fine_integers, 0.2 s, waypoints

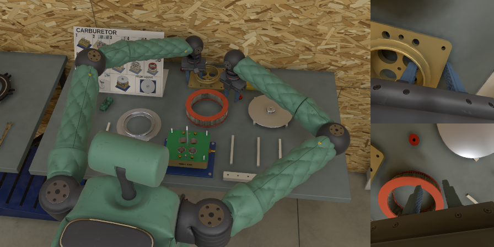R 793 -217 98, -1 0 -100, -52 -85 1, 42. L 953 -17 17, 0 0 -100, -9 100 0, 49. Base. Camera -575 -334 1512, 63 15 -76, 21 -98 -2
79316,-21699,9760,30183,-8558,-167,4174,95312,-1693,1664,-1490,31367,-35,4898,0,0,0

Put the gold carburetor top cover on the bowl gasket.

84760,-23675,7514,29513,-10661,-56,4174,95332,-1684,1698,-1546,31374,-7,3906,1,-1,3
